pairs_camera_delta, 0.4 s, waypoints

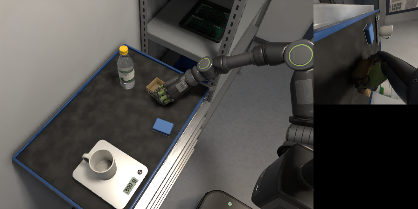R 37 -41 1073, -51 5 86, -64 65 -42, 63, tips 16 9 113, 25 89 112, 6 87 114, -12 88 112, -27 84 97. Camera 912, 2 -53 -85

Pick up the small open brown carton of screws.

position x=+0 y=-21 z=-33 rotation rx=-0.1 ry=-0.1 rz=+0.1 grip=-14 thumb thumb_x=+3 thumb_y=+29 thumb_z=-5 index index_x=-1 index_y=-9 index_z=+1 middle middle_x=+0 middle_y=-12 middle_z=-1 ring ring_x=+0 ring_y=-2 ring_z=+0 little little_x=-1 little_y=+3 little_z=-1
